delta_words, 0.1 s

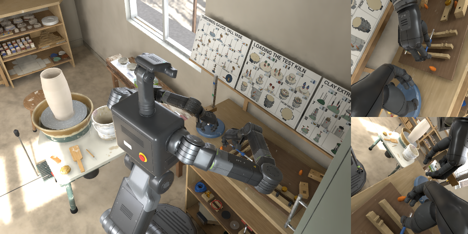R 295 1229 1125, 9 98 15, -80 -1 60, 29, tips 15 25 125, 24 69 126, 6 68 126, -10 41 64, -22 39 59. L 178 1181 1203, -6 98 19, -99 -3 -13, 29, tips 15 -25 124, 23 -68 125, 6 -69 125, -10 -40 66, -21 -39 59. Base. Camera 1315, 0 67 74, 100 0 0

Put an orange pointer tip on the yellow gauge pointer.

R right 44 down 1 near 38 tipaway 2 ccw 7 tipright 1 open 1t500500500i500500500m500500500r500500501l501500500 L right 43 down 28 near 26 tipaway 7 cw 5 tipright 1 close 1t500498500i500502500m500500500r500499499l500499500 B500500500
